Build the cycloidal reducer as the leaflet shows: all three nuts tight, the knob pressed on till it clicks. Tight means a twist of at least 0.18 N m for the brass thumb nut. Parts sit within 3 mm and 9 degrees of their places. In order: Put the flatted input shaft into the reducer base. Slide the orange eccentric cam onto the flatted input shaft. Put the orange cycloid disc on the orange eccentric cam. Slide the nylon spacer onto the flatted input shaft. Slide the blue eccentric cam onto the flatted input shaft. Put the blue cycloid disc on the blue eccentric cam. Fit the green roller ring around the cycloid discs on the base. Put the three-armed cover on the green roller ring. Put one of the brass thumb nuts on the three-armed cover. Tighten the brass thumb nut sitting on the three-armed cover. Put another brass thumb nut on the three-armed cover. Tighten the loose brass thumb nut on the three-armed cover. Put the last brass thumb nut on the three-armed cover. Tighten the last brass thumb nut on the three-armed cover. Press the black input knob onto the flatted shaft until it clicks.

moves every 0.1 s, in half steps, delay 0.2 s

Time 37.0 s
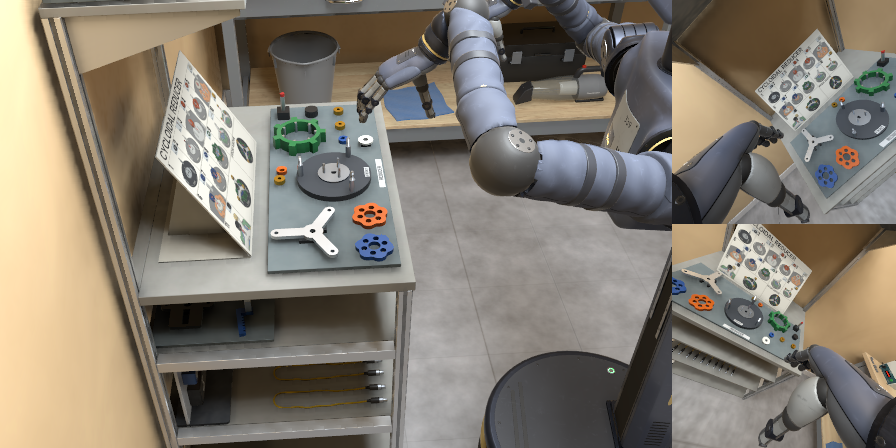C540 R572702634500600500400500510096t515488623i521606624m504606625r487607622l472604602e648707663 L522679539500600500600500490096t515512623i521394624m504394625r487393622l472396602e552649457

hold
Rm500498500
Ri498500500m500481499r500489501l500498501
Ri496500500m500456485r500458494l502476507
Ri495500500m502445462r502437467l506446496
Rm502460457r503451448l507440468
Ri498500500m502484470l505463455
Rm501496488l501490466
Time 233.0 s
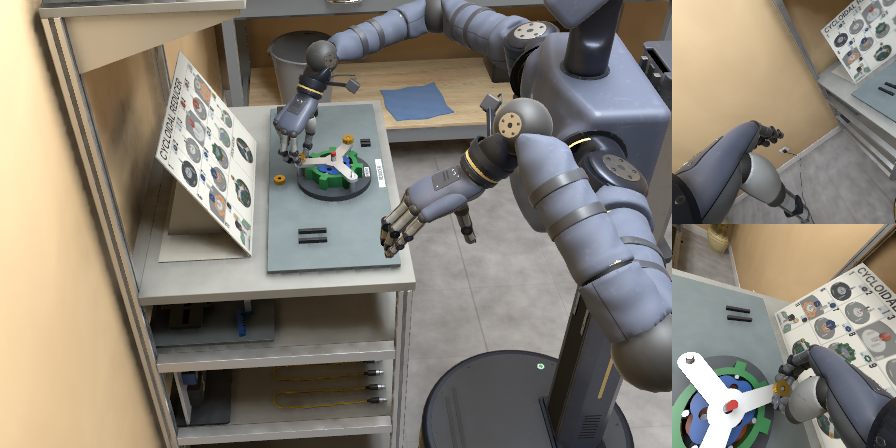C540 R472742595500600500431500427016t516532624i524562625m505563625r490543556l478542551e553686658 L528679452500600500600500503096t515512623i521394624m504394625r487393622l472396602e587670391

R501500502500540500500t503528488i496485494m500485493e503490503
R501498502500540500500
R501498502500540500500t504529487i497484494m499484492
R501498502500540500500t505533485i497482493m499482491
R501498502502540499500
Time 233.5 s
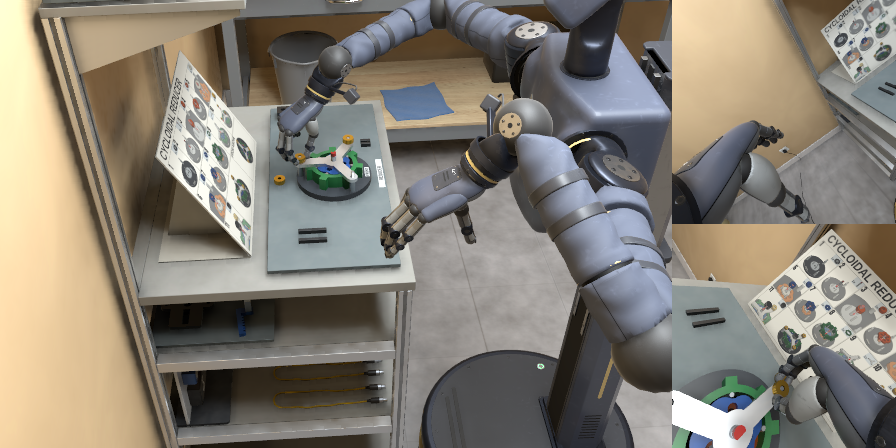C540 R472742595500600499409500459017t515531624i524563625m507564625r490543556l478542551e554685659 L528679452500600500600500503096t515512623i521394624m504394625r487393622l472396602e587670391

R503498501502540499500
R502498499500540500500m498482492
R503498501500540500500
R501498502500540500500
R501498502502540499500
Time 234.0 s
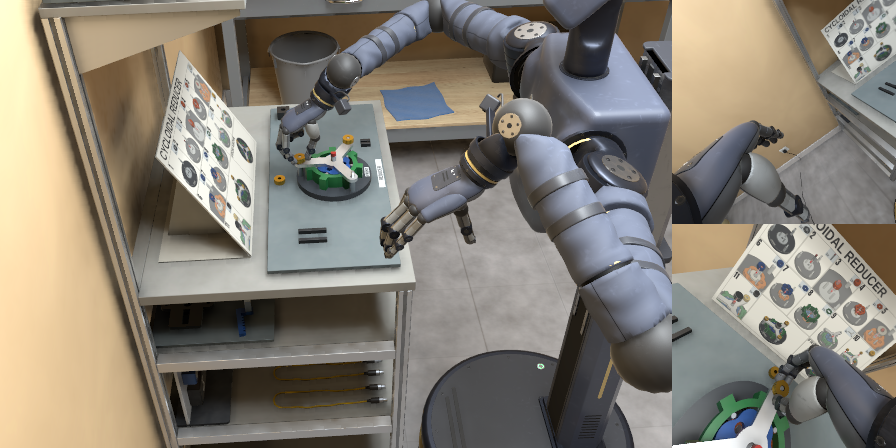C540 R472742594500600500400500495016t514532624i524562625m506564625r490543556l478542551e551687657 L528679452500600500600500503096t515512623i521394624m504394625r487393622l472396602e587670391

R501498502502540499500
R501498502500540500500
R501498502499540498500t509532485e473504480
R501498504499542498500
R501498504502542499500
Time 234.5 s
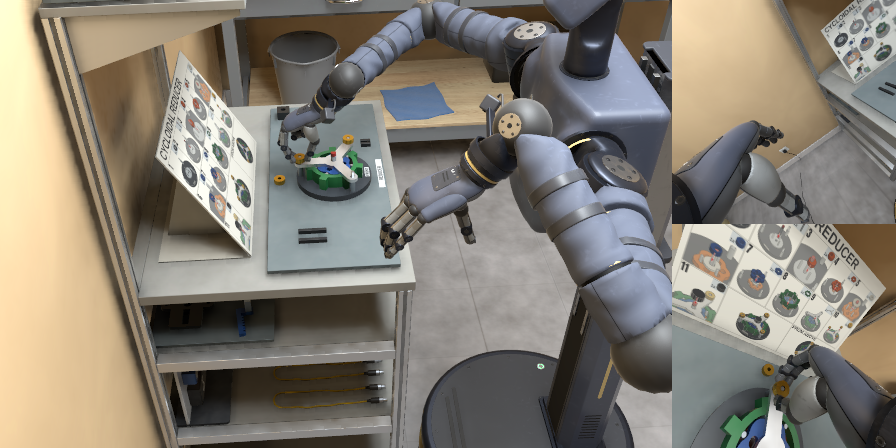C540 R472742594499600500404499527016t512532623i524562625m506564625r490543556l478542551e544689653 L528679452500600500600500503096t515512623i521394624m504394625r487393622l472396602e587670391

R501498504502540499500
R501498504501540497500
R503498503499532498500t512533485m499482491e477500479
R503498503500518500500
hold
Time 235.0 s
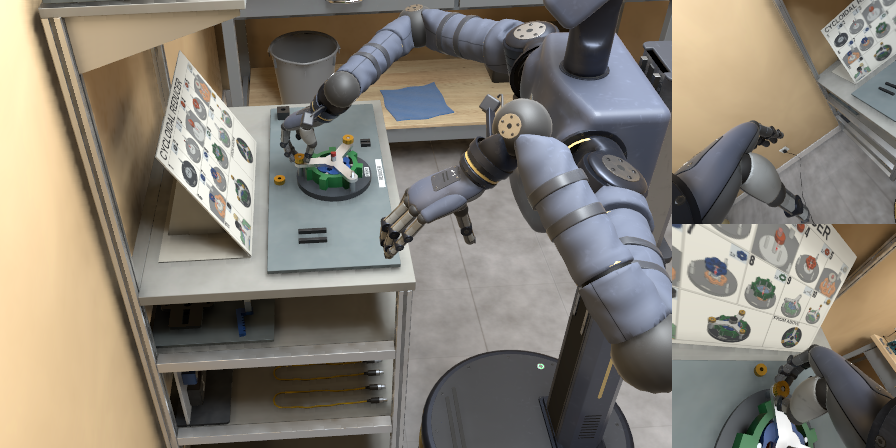C540 R472742594499600499420500560015t510532623i524561625m505564625r490543556l478542551e538691647 L528679452500600500600500503096t515512623i521394624m504394625r487393622l472396602e587670391

R503498503501502497500t515533485
hold
hold
R501500502500500500500
hold
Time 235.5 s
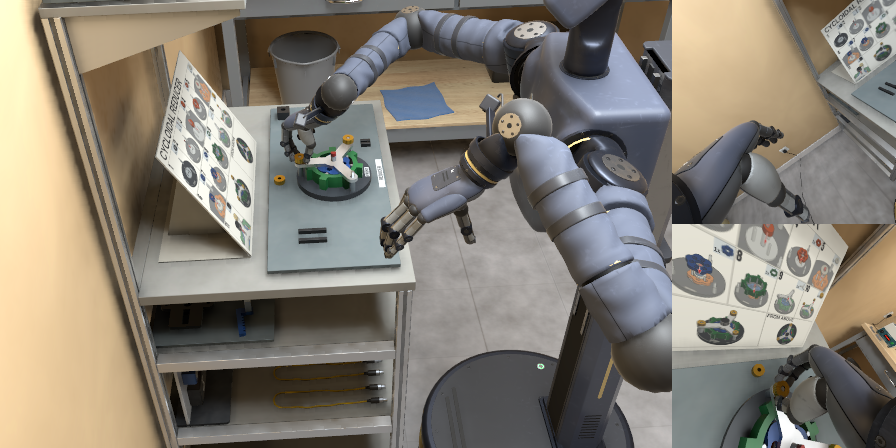C540 R472742594500600500422500562015t510532623i525561625m504563625r490543556l478542551e537690646 L528679452500600500600500503096t515512623i521394624m504394625r487393622l472396602e587670391

Rt516534484
hold
Rt510521493i497490497m501490496
Rt501504499i499498499m500498499
Rt500499500i500501500m500501500
R502500499t500498500i500502500m500502500
Rt501498500i500503500m500504500
Rt502494500i500506500m500506500r500499501l500499501
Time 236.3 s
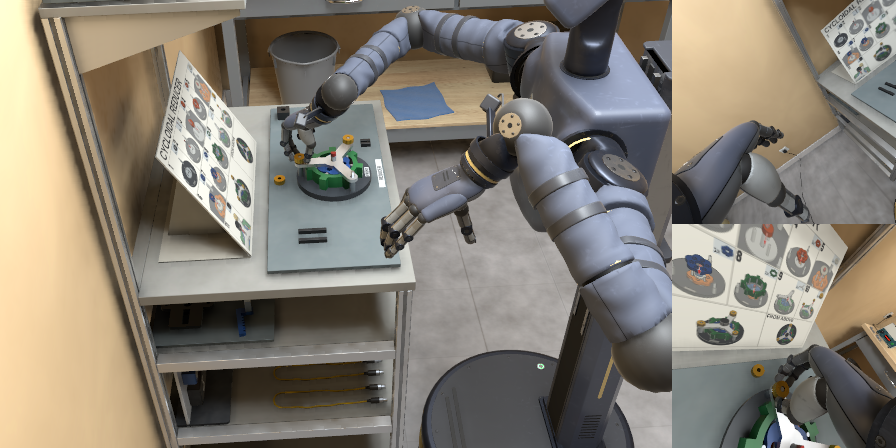C540 R472742594499600500421499562019t510529624i525563625m504564625r490543556l478542551e537690646 L528679452500600500600500503096t515512623i521394624m504394625r487393622l472396602e587670391

Rt503493500i499508500m501506500r500499502
Rt503495500i499506500m502503500r500498506l501498505
Rt503498500i499502500r500499504l501499504
R500500500
Rr500500502l501499503
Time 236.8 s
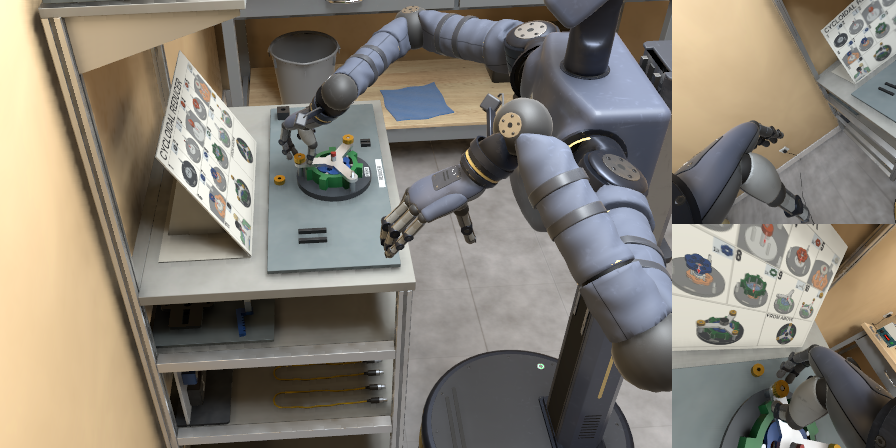C540 R472742594499600500422500562034t513522624i524571625m506571625r490541561l479539555e537690646 L528679452500600500600500503096t515512623i521394624m504394625r487393622l472396602e587670391

hold
Rr500500502
Rr500500502l500500502
Rr500500502
Rr500500502
R500498504
R500496506r500499501
hold
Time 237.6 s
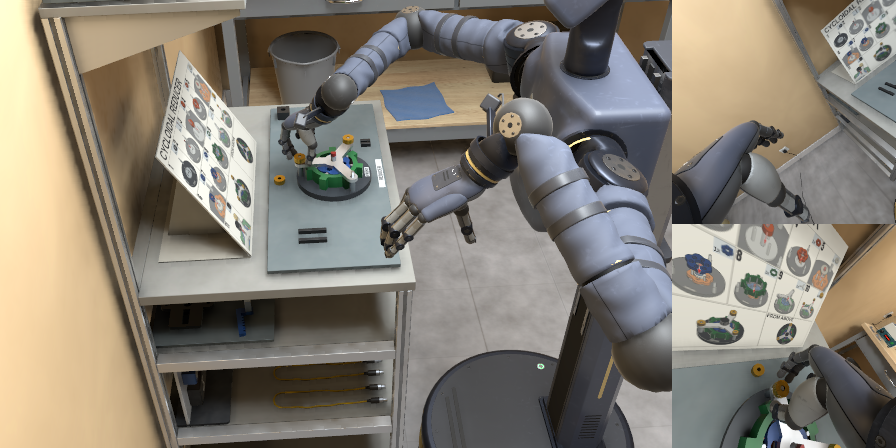C540 R472741595500600500422500562034t514522624i524571625m506571625r490541566l479539559e537690646 L528679452500600500600500503096t515512623i521394624m504394625r487393622l472396602e587670391

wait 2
Rt501504500i500496500m500496500
hold
Ri500496500m500496500
Rt500503500i500496500m500496500
Ri500496500m500496500
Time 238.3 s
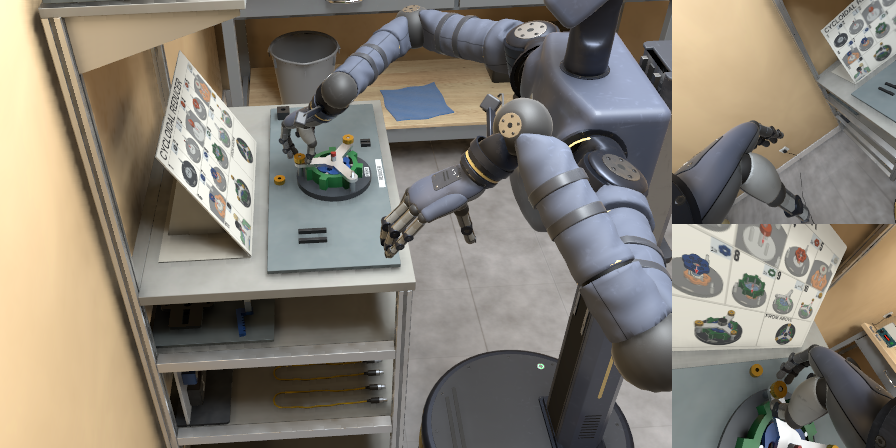C540 R472741595500600500422500562027t515526624i524567625m506568625r490540566l479539559e537690647 L528679452500600500600500503096t515512623i521394624m504394625r487393622l472396602e587670391

Rt500503500i500496500m500496500
Rt500498500i500501500m500496500
Ri500501500m500495500
Rt501509498i499495498m500496498r500500499
Rt502522494i498488497m500491496r500500497l500501498
Rt502526492i498487496m500490494l501500497
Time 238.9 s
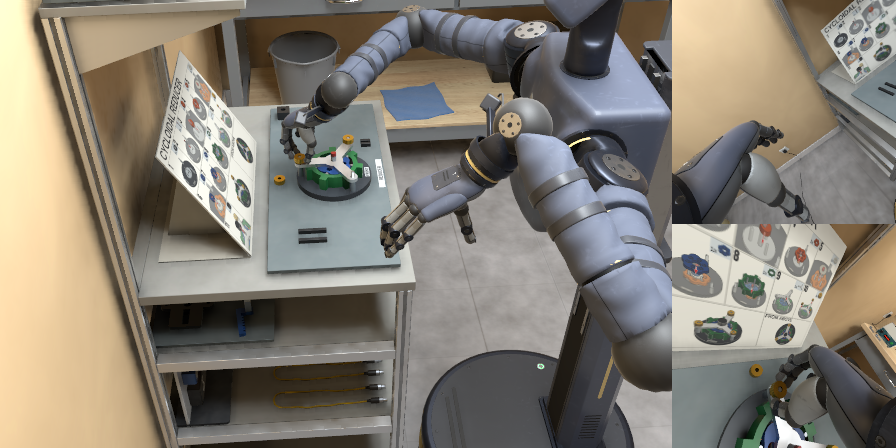C540 R472741595500600500422500562021t515527624i524564625m506561625r490540566l479539559e537690647 L528679452500600500600500503096t515512623i521394624m504394625r487393622l472396602e587670391

Rt503523492r500500497l501500497
Rt503523492i498487496m499489495r500500497l501501497
Rr500500497l501500497
Ri498486496r500500497l500500498
Rr500500497l500500498
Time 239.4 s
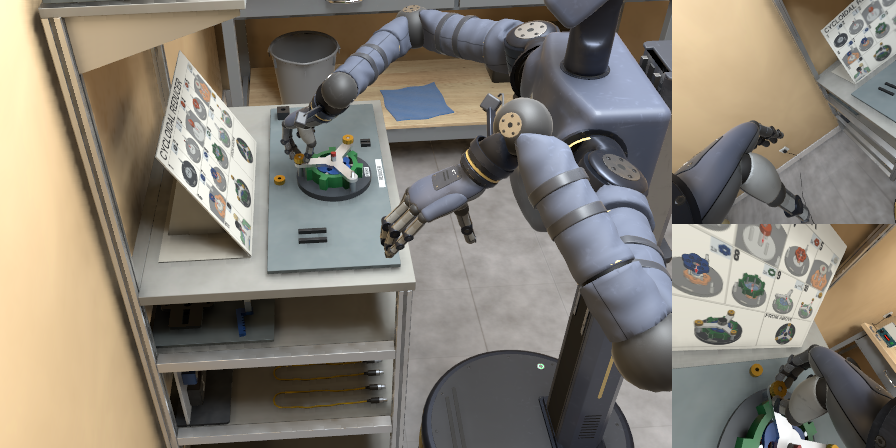C540 R472741595499600500422500562017t514530624i523563625m505560624r490540560l480539554e537690647 L528679452500600500600500503096t515512623i521394624m504394625r487393622l472396602e587670391

hold
R500500500499506498500
R500500500500522500500m501491496r500501498l500501499
R500500500500534500500
R499500498500538500500t505527490i498485494m500489495l500501499
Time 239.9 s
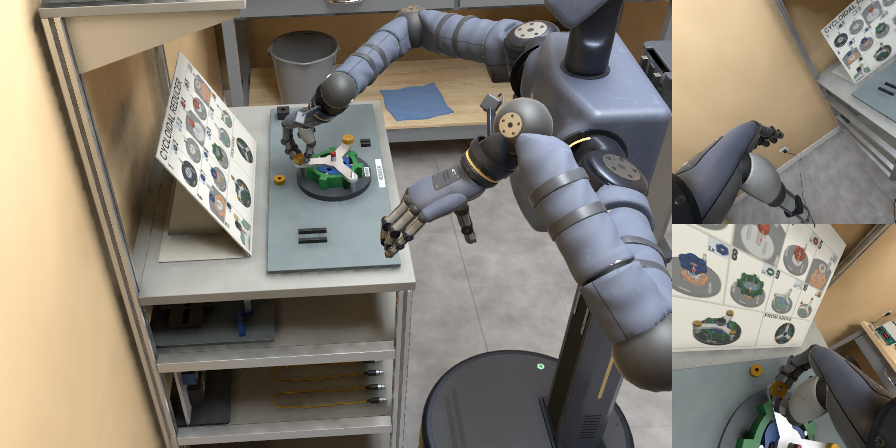C540 R472741595500600500426500567017t514529624i524562625m505560624r491540558l479540552e536691645 L528679452500600500600500503096t515512623i521394624m504394625r487393622l472396602e587670391

R499500498500538500500t507530488i497484494m499487494r499502499l500501499
R500500500501538497500t509533486i497482493m499485493
R500500500501532497500i497483493l500501499
R503500501500518500500t511534485m499484492r500501499
R503500501
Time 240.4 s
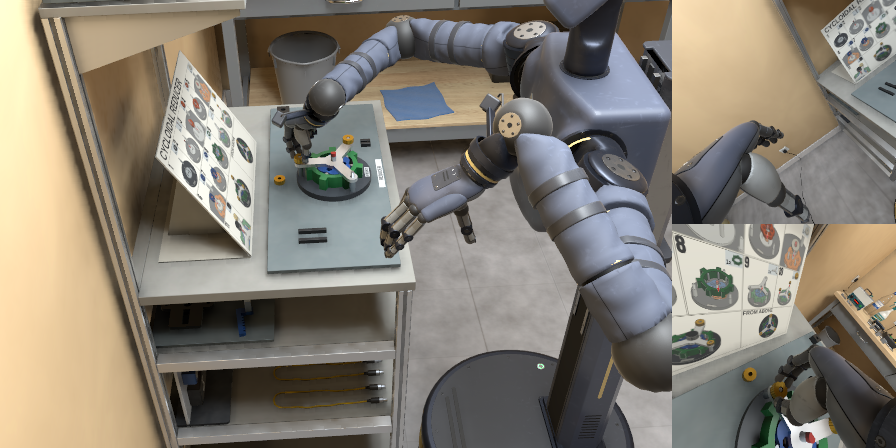C540 R472741595500600500451500587016t510530623i525560625m506561625r490542556l478541551e530693639 L528679452500600500600500503096t515512623i521394624m504394625r487393622l472396602e587670391

hold
hold
R500500500t513533485
hold
Ri495482493
Rt507517495i497491497m501492497
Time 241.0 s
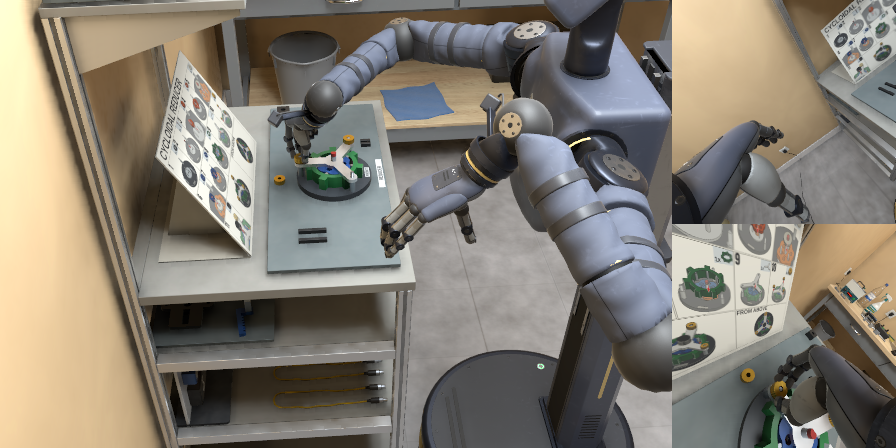C540 R472741595500600500453500589015t511531623i525561625m504561625r490543555l478542551e530694638 L528679452500600500600500503096t515512623i521394624m504394625r487393622l472396602e587670391

Rt499500500i500499500m500499500
Rt500499500i501501500m500501500
Rt500498500i501502500m499502500
Rt501497500i500504500m500503500
Rt502494500i500507500m500507500r500499502l500499501
Rt503495501i499507500m501507500r500498506l501498505
Rt504497501i499504500m502505500r500499504l500499504
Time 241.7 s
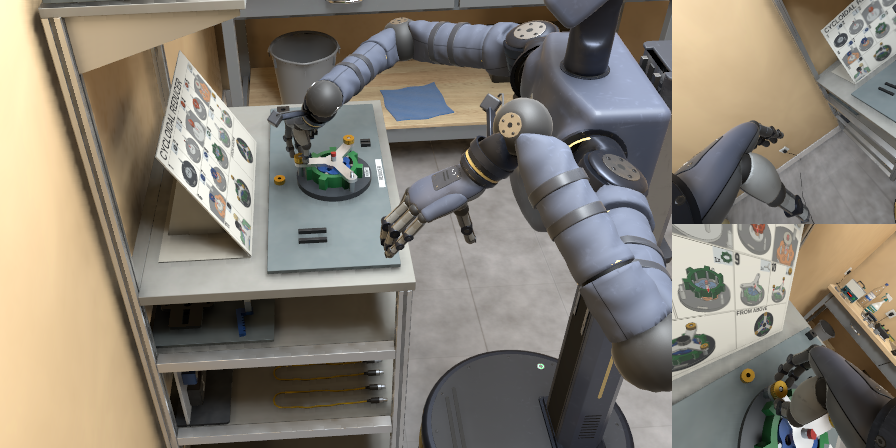C540 R472741595500600500454500589025t511526623i525566625m504566625r490542556l478542551e530694638 L528679452500600500600500503096t515512623i521394624m504394625r487393622l472396602e587670391

Rr500499503l501498504
Ri499500500r500499505l500499504
Rl501499504
Rr500500504
hold
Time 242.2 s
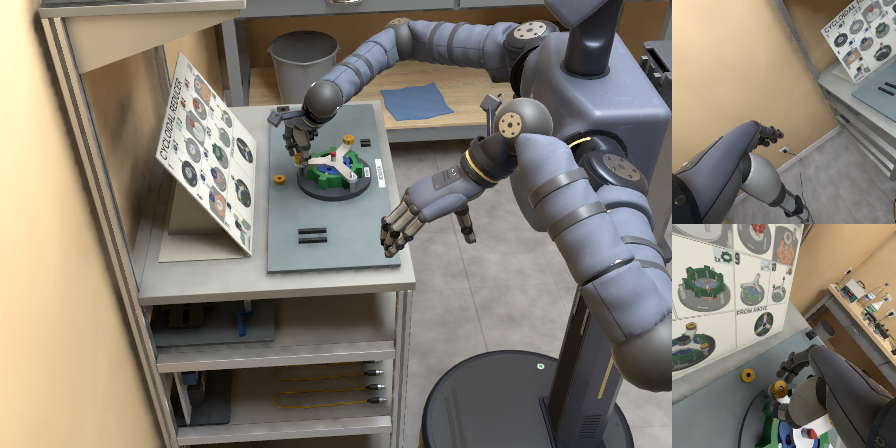C540 R472741595500600500454500589033t514523624i524571625m506571625r490540563l478539557e530694638 L528679452500600500600500503096t515512623i521394624m504394625r487393622l472396602e587670391

Rl500500501
hold
R500500500500498500500
R500500500500492500500
R500500500500482500500e506488510
R501500502500474500500
R501498502500468500500
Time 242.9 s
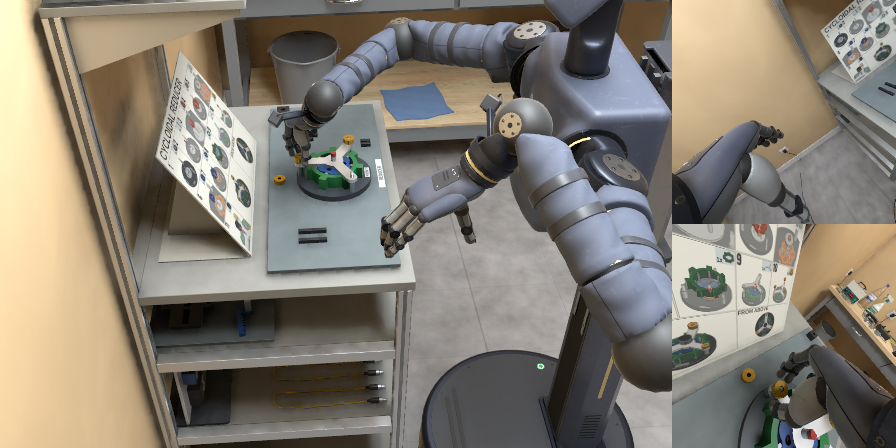C540 R472741595500600500450500587033t514523624i524571625m506571625r490540566l479539560e531693640 L528679452500600500600500503096t515512623i521394624m504394625r487393622l472396602e587670391

R500500500500464500500
R500500500500464500500
R500500500500464500500
R501500502500462500500
R501500502500462500500
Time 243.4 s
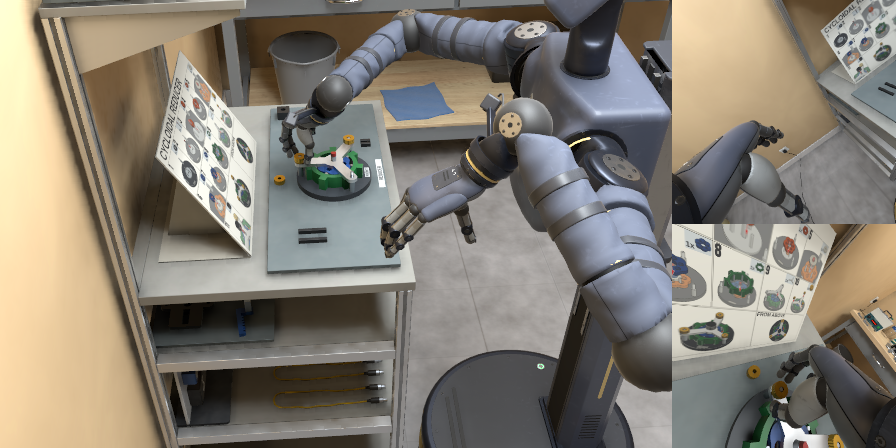C540 R472741595500600500424500565033t514523624i524571625m506571625r490540566l479539560e536691646 L528679452500600500600500503096t515512623i521394624m504394625r487393622l472396602e587670391

R500500500498464501500
R498500501498470501500
R498500501500476500500
R500500500500482500500
hold
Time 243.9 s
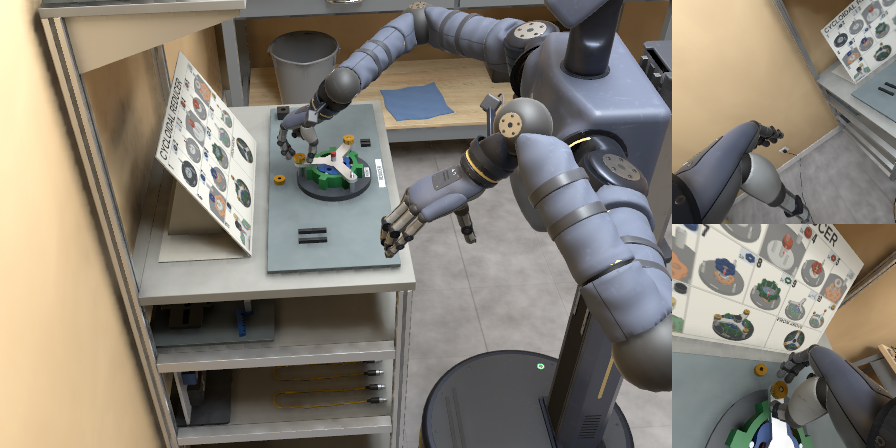C540 R471741595500600500408500539033t514523624i524571625m506571625r490540566l479539560e542689651 L528679452500600500600500503096t515512623i521394624m504394625r487393622l472396602e587670391

hold
R500500500500498500500
hold
R500500500500500500500
Rt501506500i500495500m500495500
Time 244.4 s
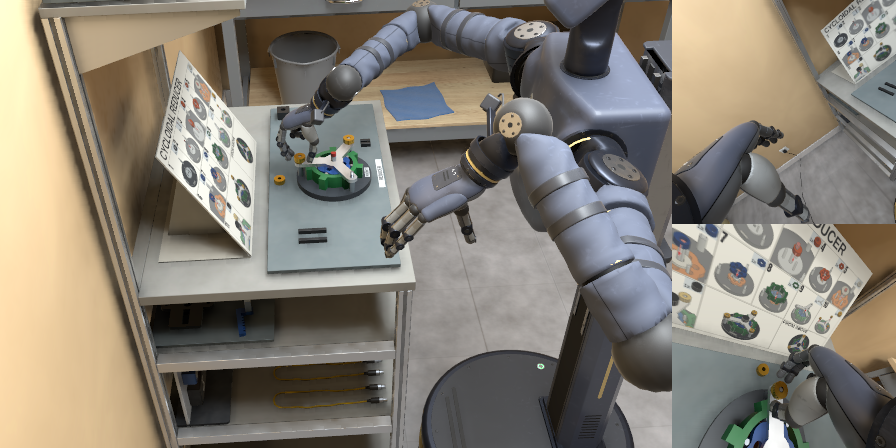C540 R472741595500600500406500535033t514523624i524571625m506571625r490540566l479539560e543689652 L528679452500600500600500503096t515512623i521394624m504394625r487393622l472396602e587670391

hold
Rt500505500i500495500m500495500
Rt500500499i500495500m500495500
Rt500499500i500495500m500495500
Ri500495500m500495500
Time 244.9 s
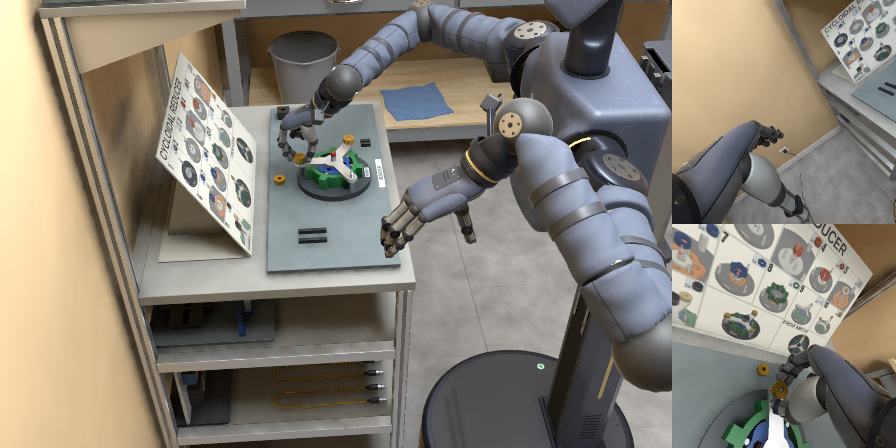C540 R472741595500600500406500535022t515527624i524564626m506564625r490540566l479539560e543689652 L528679452500600500600500503096t515512623i521394624m504394625r487393622l472396602e587670391

Rt501505499i499497499m500497499
Rt502520494i498491497m500492496r500500498l500501498
Rt503532488i497486494m499486493r500500497l501500497
Rt504535485i497483493m499484492r500500497l501500497
Ri497482493m499483492r500500497l501501497
Rr500500497l501500498
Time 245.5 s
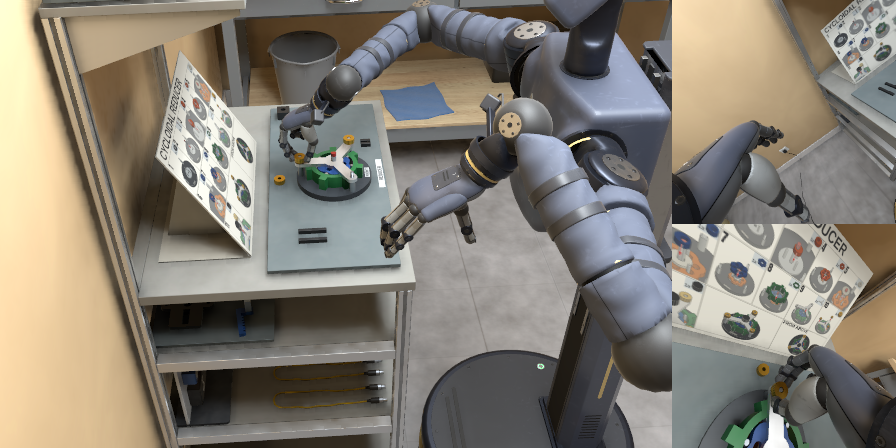C540 R472741595500600500406500535017t515529624i523561625m505561625r490540563l479539557e543689652 L528679452500600500600500503096t515512623i521394624m504394625r487393622l472396602e587670391

R501498502i498481493r500500497l500500498
Rr500500497l500500498
hold
Rt503534485r500501497l500501498
hold
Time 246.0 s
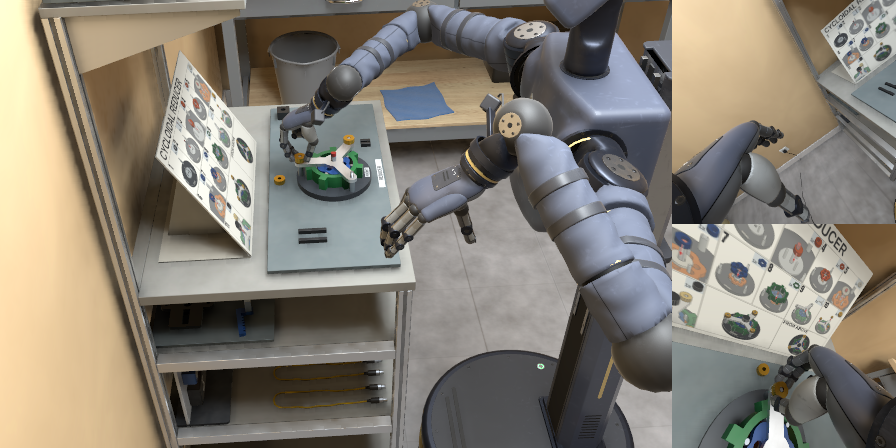C540 R472741595500600500406500535016t515529624i525561625m504560625r490540559l479540553e543689652 L528679452500600500600500503096t515512623i521394624m504394625r487393622l472396602e587670391

hold
R500498500500512500500r499501499l500501499e492496495
R500498500500526500500
R500498500500536500500
R500498500500538500500r500502499
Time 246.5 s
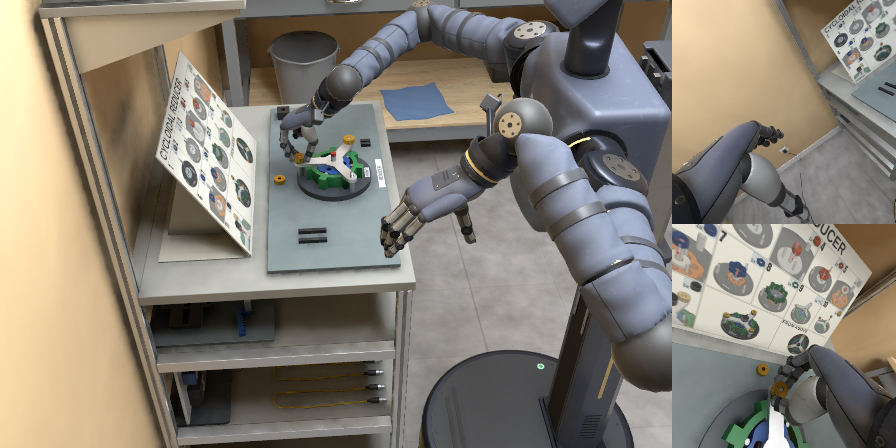C540 R472741595500600500409500541016t514530624i525560625m504560625r490541557l478541552e542689650 L528679452500600500600500503096t515512623i521394624m504394625r487393622l472396602e587670391

R500498500500538500500
R500498500500538500500
R503498501500526500500t510533486i496484493m501482491
R502498499500512500500
hold
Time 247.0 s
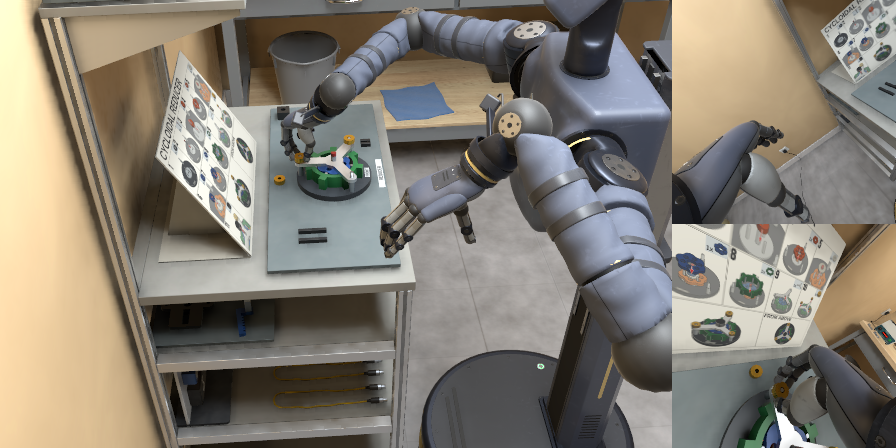C540 R471741595499600500428500569014t509530623i525559625m504561625r490543556l478541551e536692645 L528679452500600500600500503096t515512623i521394624m504394625r487393622l472396602e587670391

Rt513533486
Rt512530489i496485493m500484492
Rt505514496i498493497m500492497
Rt499500500i499500500m499500500
Rt499498500i499502500m499501500
Rt500497500i500503500m500502500
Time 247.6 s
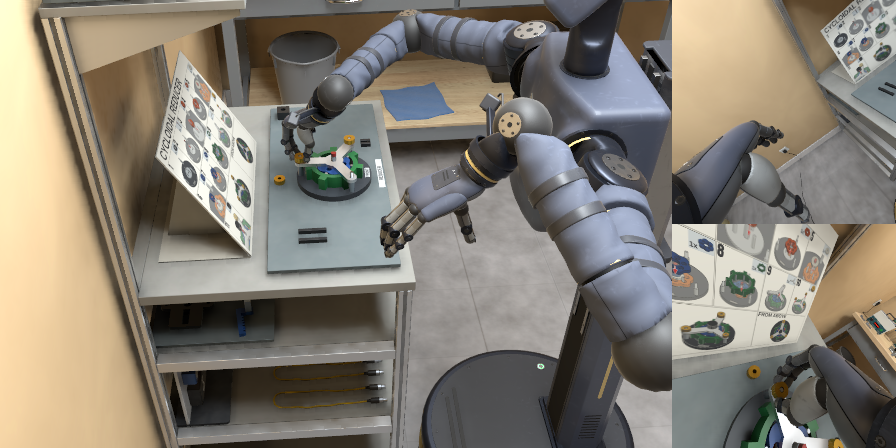C540 R471741595499600500429500570018t508529624i526560625m505563626r490543556l478541551e535692644 L528679452500600500600500503096t515512623i521394624m504394625r487393622l472396602e587670391

Rt501497500i500504500m500503500
Rt503493500i500510500m501508499r500499502l500499502
Rt504495500i499509500r500498506l500499503
Rt504498501i499505500m501504500r500499504
Rt503500501i499501500r500497504l501499505
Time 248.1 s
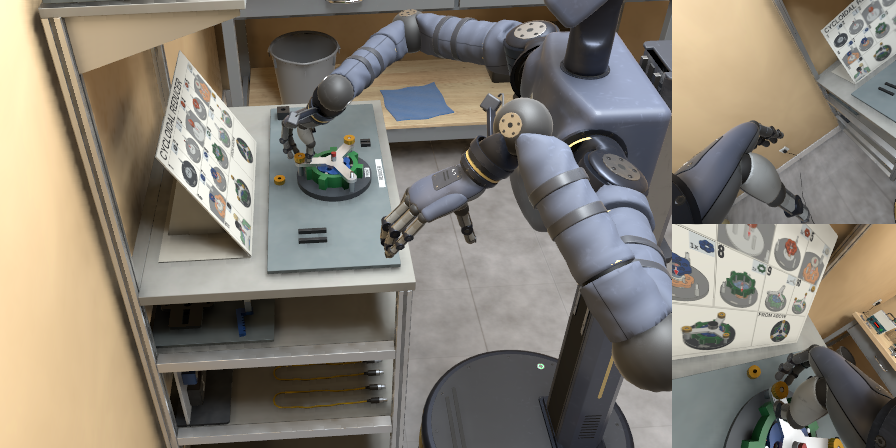C540 R472741595500600500429500570033t511522624i525570625m506571625r490542558l478541553e535692644 L528679452500600500600500503096t515512623i521394624m504394625r487393622l472396602e587670391

Rt502501500i499500500r500498504
Rt502501500l501499504
Rr500500502l500500502
Rr500500502
Rl500500501
Rr500501501
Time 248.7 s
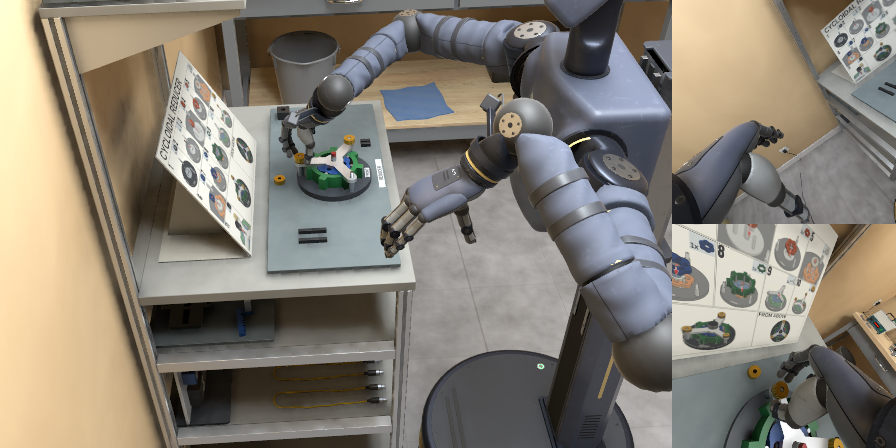C540 R472741595500600500429500570033t515523624i524571625m506571626r490539565l479539559e535692644 L528679452500600500600500503096t515512623i521394624m504394625r487393622l472396602e587670391

R501500502500496500500
R501500502500488500500
R500500500500480500500e512488515
R500500500500472500500
R500500500500466500500
R501500502500462500500
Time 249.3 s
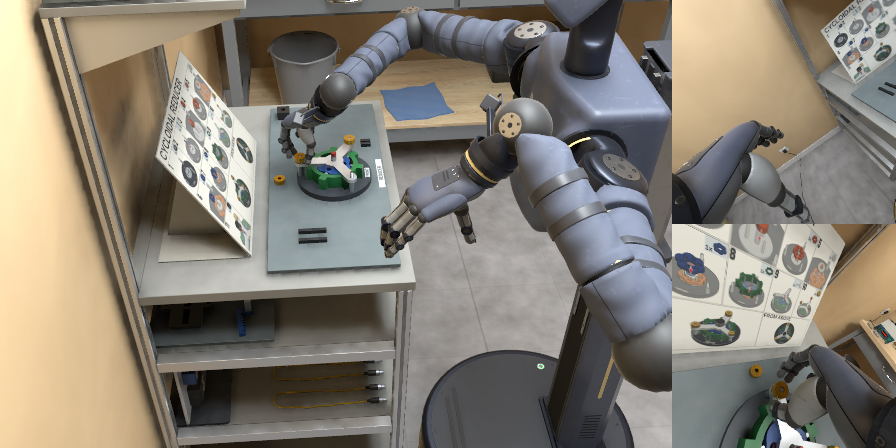C540 R472741595500600500418500557033t515523624i524571625m506571626r490540566l479539560e538690647 L528679452500600500600500503096t515512623i521394624m504394625r487393622l472396602e587670391

R501500502500462500500
R501500502500462500500
R500500500500462500500
R500500500500462500500
R500500500498462501500
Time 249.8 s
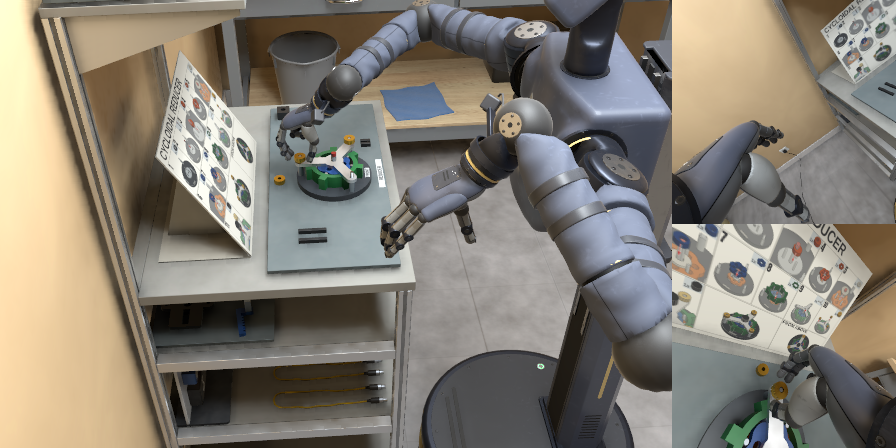C540 R472741595500600500404500529033t515523624i524571625m506571626r490540566l479539560e545688653 L528679452500600500600500503096t515512623i521394624m504394625r487393622l472396602e587670391

R500500500498462501500
R500498500500462500500
R501498502500462500500
R500498500500464500500
R500500500498464501500e514490509
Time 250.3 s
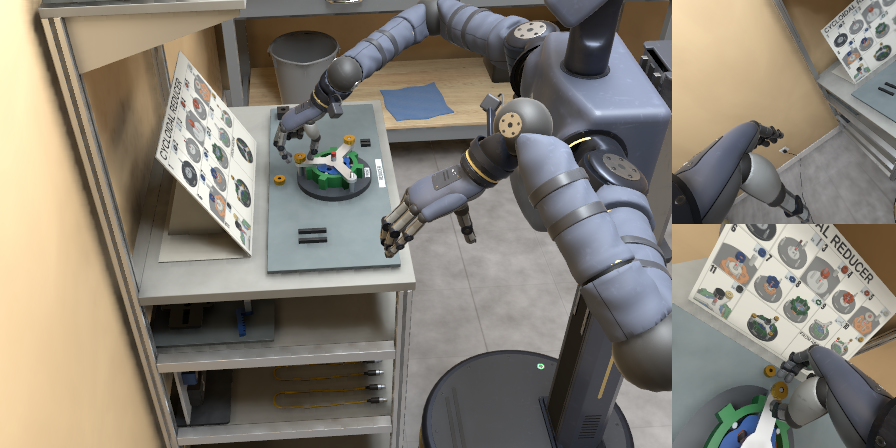C540 R472741595500600500400500490033t515523624i524571625m506571626r490540566l479539560e550687657 L528679452500600500600500503096t515512623i521394624m504394625r487393622l472396602e587670391

R500500500498462501500
R501500502500462500500
R501500502500462500500
R500500500500462500500
R500500500500462500500
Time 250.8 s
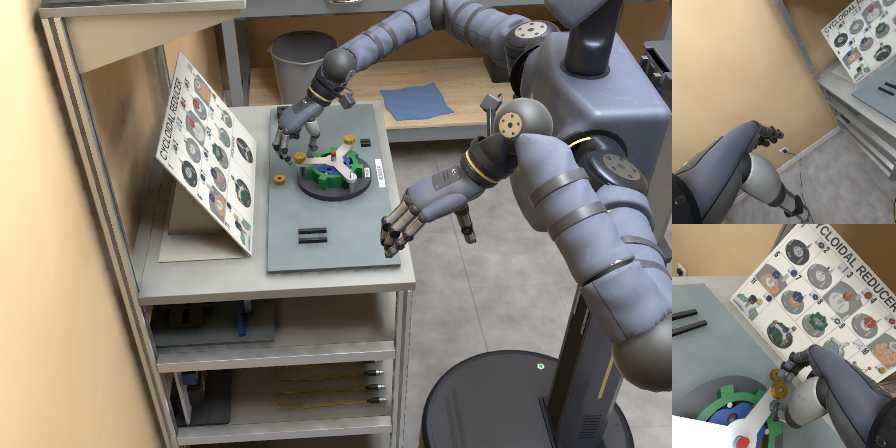C540 R472741595500600500410500457033t515523624i524571625m506571626r490540566l479539560e553685659 L528679452500600500600500503096t515512623i521394624m504394625r487393622l472396602e587670391

R500500500500462500500
R500500500500462500500
R501500502500462500500
R501500502500460500500
R500500500500460500500
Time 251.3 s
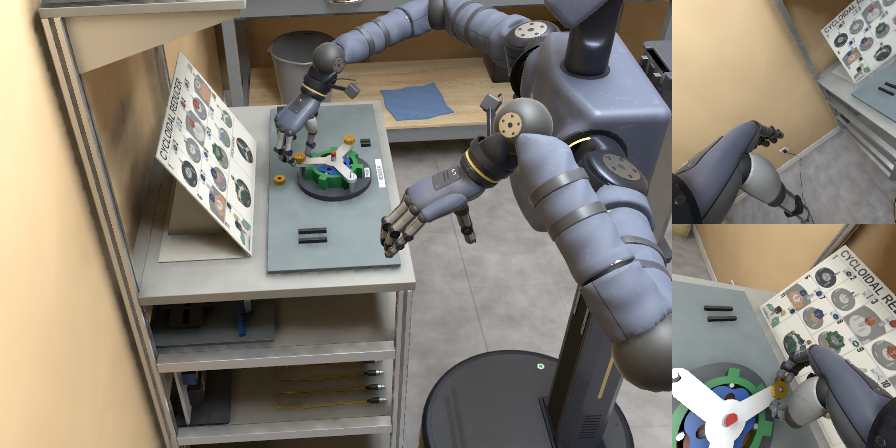C540 R472741595500600500430500429033t515523624i524571625m506571626r490540566l479539560e553685658 L528679452500600500600500503096t515512623i521394624m504394625r487393622l472396602e587670391

R500500500500462500500
R500500500500462500500e480500488
R500500500500462500500
R500500500500462500500
R500500500500462500500
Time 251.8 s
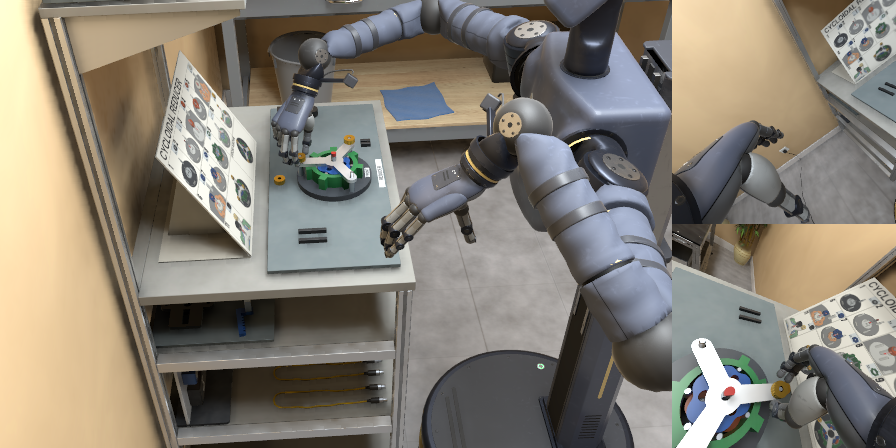C540 R472741595500600500456500410033t515523624i524571625m506571626r490540566l479539560e549686656 L528679452500600500600500503096t515512623i521394624m504394625r487393622l472396602e588669391

R500500500500462500500
R501500502500462500500
R501500502500462500500
R500500500502462499500
R500500500502462499500
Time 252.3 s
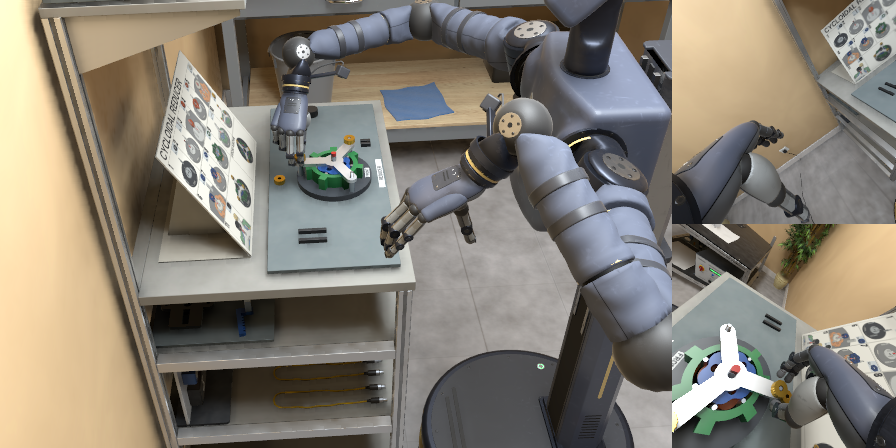C540 R472741595500600500490500400033t515523624i524571625m506571626r490540566l479539560e543689651 L528679452500600500600500503096t515512623i521394624m504394625r487393622l472396602e588669391

R500498500500464500500
R500500500499468498500
R500500500500476500500
R500500500500482500500e485492489
R500500500
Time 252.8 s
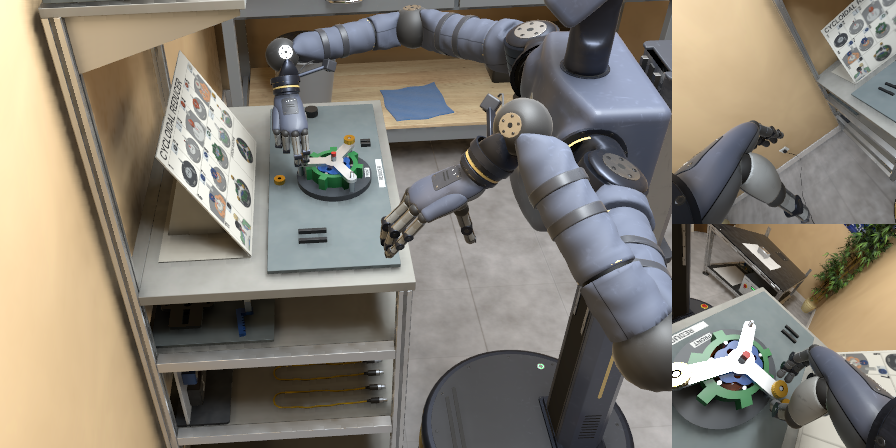C540 R472741595500600500520500402033t515523624i524571625m506571626r490540566l479539560e536690646 L528679452500600500600500503096t515512623i521394624m504394625r487393622l472396602e588669391

hold
R500500500502500499500
hold
R500500500500500500500
hold
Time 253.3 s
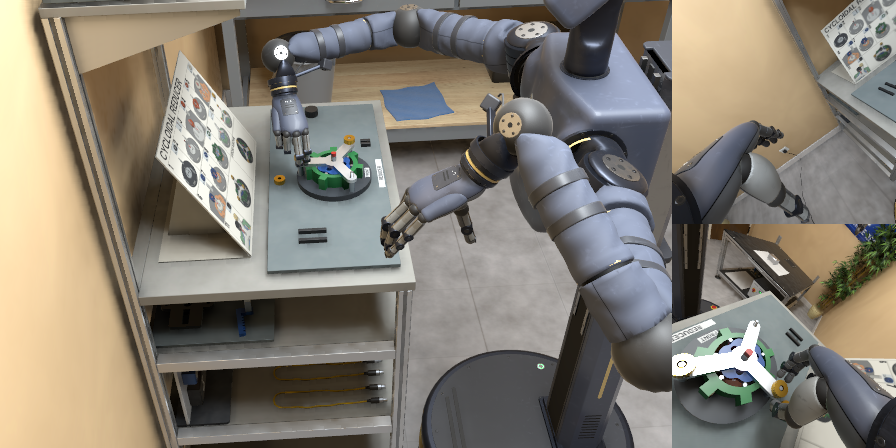C540 R472741595500600500525500403033t515523624i524571625m506571626r490540566l479539560e535689645 L528679452500600500600500503096t515512623i521394624m504394625r487393622l472396602e587670391

hold
R502500499
R504500499
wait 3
Rt500504500i500496500m500494500
hold
Rt500504500i500496500m500494500
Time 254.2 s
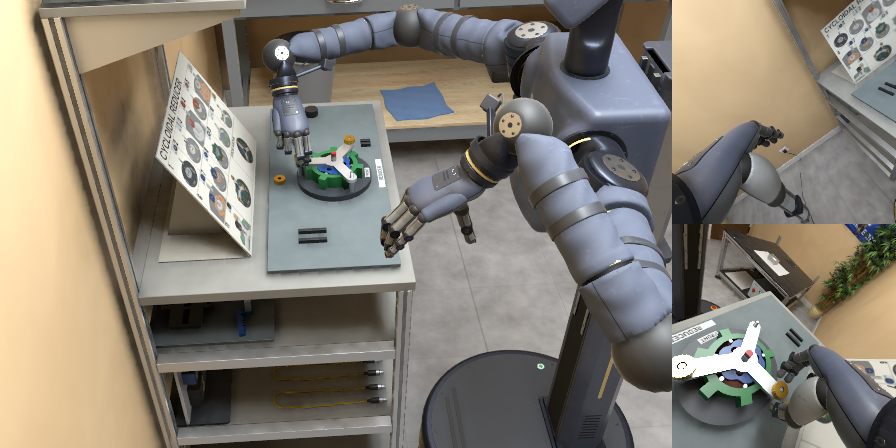C540 R472741595500600500525500403031t515524624i524570625m506570626r490540566l479539560e535689645 L528679452500600500600500503096t515512623i521394624m504394625r487393622l472396602e587670391

Rt500504500i500496500m500494500
Rt500504500i500496500m500494500
Rt500499500i500495500m500499499
Ri500495500
Rt500501500i500499500m500497499
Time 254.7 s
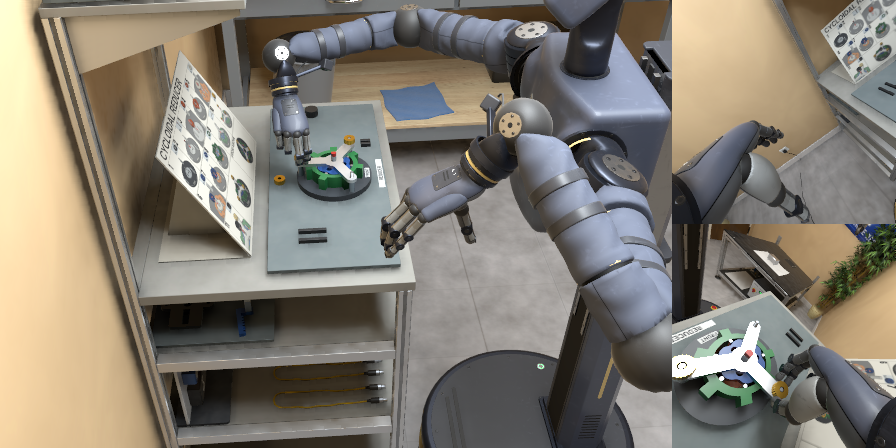C540 R472741595500600500525500403021t515528625i524564625m506564627r490540566l479539560e535689645 L528679452500600500600500503096t515512623i521394624m504394625r487393622l472396602e587670391

Rt501515496i499495498m500491497r500500499l500500499
Rt502526492i498490496m499486495r500500497l501500497
Rt502527490i498488495m499486494
Rt502526491i498488496r500500497l501500497
Rr500500497l500500498
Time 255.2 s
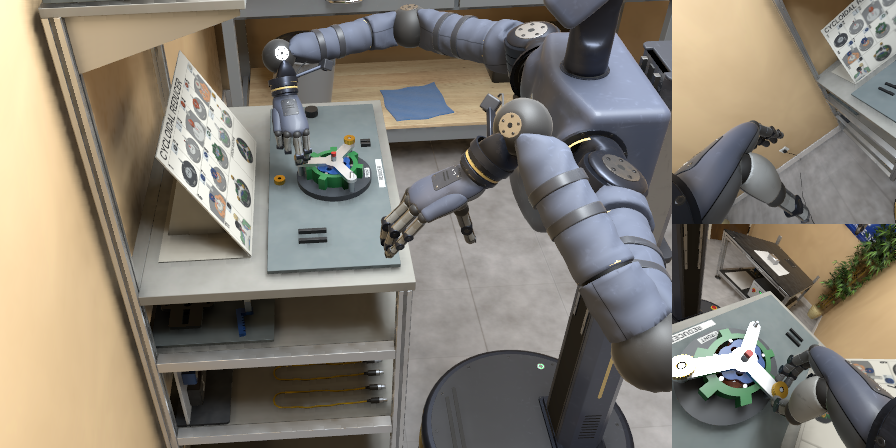C540 R472741595500600500524500403017t516530624i524561625m506562625r490540563l479539557e535689645 L528679452500600500600500503096t515512623i521394624m504394625r487393622l472396602e587670391

Rl500500498
Rr500500497l500500498
R500500500500508500500
R502500499500522500500r500501497l500501498
R503500501500534500500
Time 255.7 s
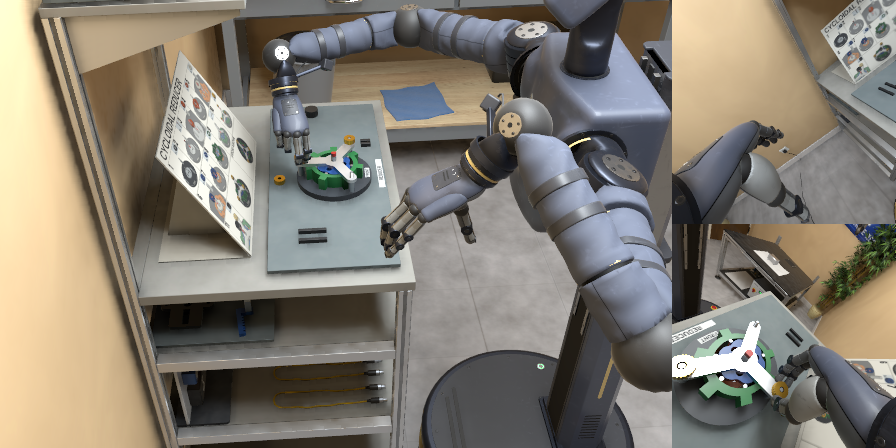C540 R472741595500600500520500402017t515529624i524561625m506562625r490540559l479539554e536689645 L528679452500600500600500503096t515512623i521394624m504394625r487393622l472396602e587670391

R502500499500538500500
R500500500500538500500t505527490m500485493r499501499l500501498
R500500500500538500500t507530488i497488495m500483492
R500500500500530500500t509533486i497487495m499481491r500501499l500501499
Rt510535484i497486494m498480490r500501499
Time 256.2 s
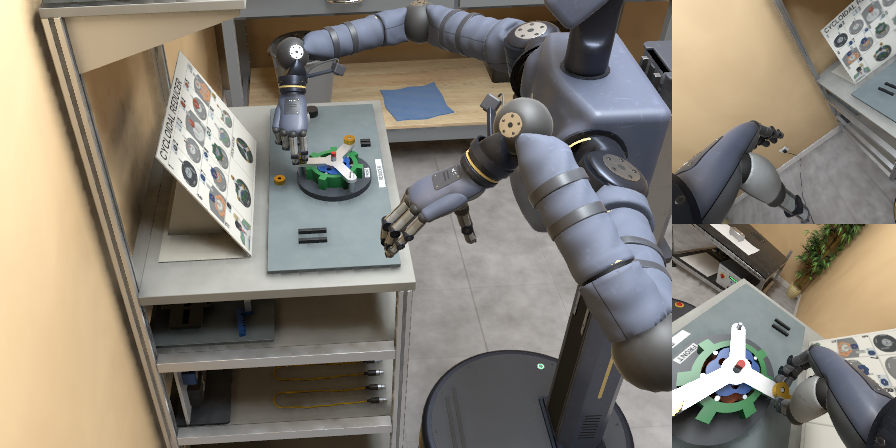C540 R472741595500600500490500401016t510530624i524560625m507563626r490541557l478541551e543688651 L528679452500600500600500503096t515512623i521394624m504394625r487393622l472396602e587670391

Rt512535485i498487495
Rt513535485r500501499
R497498499500502500500
Rt514535484
hold
R500500500500510500500
R501500497500524500500
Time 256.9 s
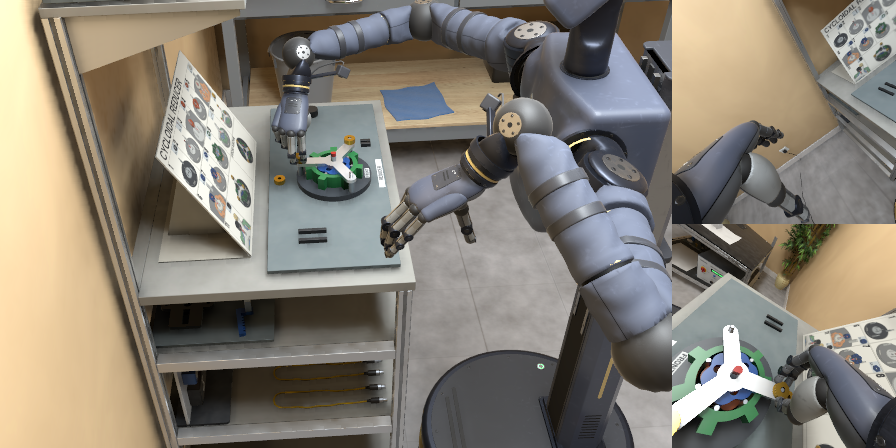C540 R472741595500600500483500401015t510531624i525559624m505563626r490543556l478542551e544688652 L528679452500600500600500503096t515512623i521394624m504394625r487393622l472396602e587670391

R501498497500526500500
R502498499500516500500t516535484i496487494m500479489
hold
hold
Rt517536483m493478488
